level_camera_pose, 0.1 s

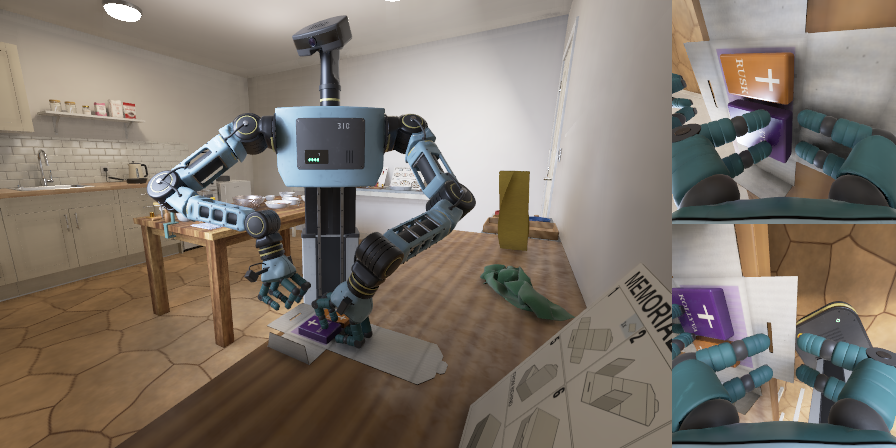R -116 363 682, 28 94 -18, -80 34 50, 23, tips 19 -20 109, 19 19 109, -19 20 109, -19 -19 109. L -6 372 592, -40 89 24, 74 47 -48, 23, tips 19 19 109, 19 -19 108, -19 -20 109, -19 20 109. Base. Camera 377, 0 21 98, 100 0 0
R471591420528594482420534550023t500500500i500500500m500500500r500500500 L498593398460589524574547452023t500500500i500500500m500500500r500500500 B500500500

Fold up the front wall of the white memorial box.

R471595420529594482421534550023 L498594398461589524574546452023i500499502
